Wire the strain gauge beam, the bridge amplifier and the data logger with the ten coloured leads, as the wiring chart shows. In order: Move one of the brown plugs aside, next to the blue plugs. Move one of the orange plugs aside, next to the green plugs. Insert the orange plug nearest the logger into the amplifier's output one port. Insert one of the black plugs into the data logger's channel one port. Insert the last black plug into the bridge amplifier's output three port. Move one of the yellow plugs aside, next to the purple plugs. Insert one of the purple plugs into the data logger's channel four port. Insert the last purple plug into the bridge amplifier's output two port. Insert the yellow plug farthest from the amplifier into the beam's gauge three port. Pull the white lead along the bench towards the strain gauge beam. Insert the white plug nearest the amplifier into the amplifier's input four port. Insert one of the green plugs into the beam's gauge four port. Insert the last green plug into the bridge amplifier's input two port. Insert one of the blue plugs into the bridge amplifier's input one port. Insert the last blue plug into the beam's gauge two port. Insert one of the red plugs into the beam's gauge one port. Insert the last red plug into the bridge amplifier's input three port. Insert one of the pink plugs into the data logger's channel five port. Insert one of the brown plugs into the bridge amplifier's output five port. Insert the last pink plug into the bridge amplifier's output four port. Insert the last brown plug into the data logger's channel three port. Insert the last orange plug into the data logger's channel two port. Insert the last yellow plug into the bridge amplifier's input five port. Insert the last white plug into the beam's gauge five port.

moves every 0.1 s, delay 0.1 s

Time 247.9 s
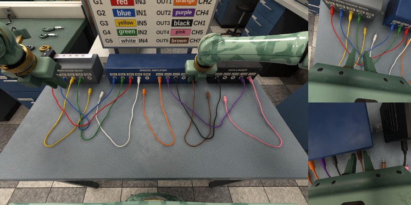C553 R546607362501594535600499500027e598533298 L422581326502594534600498500023e369537260 E500553

hold
R500496499
R500491496
R502484492
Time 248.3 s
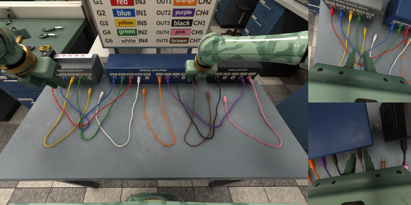C553 R546606362501594534600499500023e598533298 L422581326502594534600498500023e369537260 E500553

R506478487500501500500
R515478483499503500500
R527483479499505500500
R537490475499507501500
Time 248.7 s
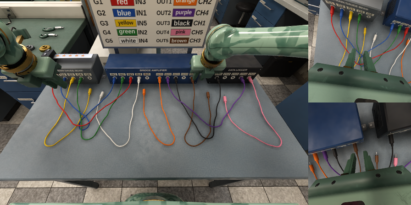C553 R551597356502594534600499497023e604528294 L422581326502594534600498500023e369537260 E500553

R543495472500508500500e535494470
R545500471500508500500e533496468
R540504473499507500500e530503469
R534506477499506500500e524507473
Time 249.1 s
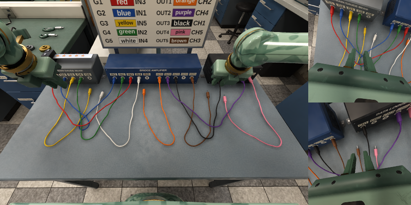C553 R569595344505594534599500486023e618525282 L422581326502594534600498500023e369537260 E500553

R528506482499504499500e519506478 Le500497499
R520503488499503499500e513504483
R513503492499503500500e507502490
R507502495
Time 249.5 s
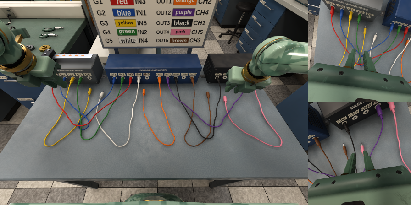C553 R579597338507594533598499480023e626527272 L422580326502594534600498500023e368536260 E500553

hold
hold
hold
R501505501
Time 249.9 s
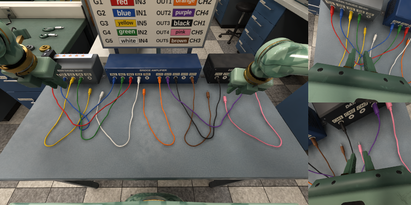C553 R580598337508594533598499479023e627528271 L422581326502594534600498500023e369537260 E500553

R501512503
R502522505
R502529506501499500500
R502530505
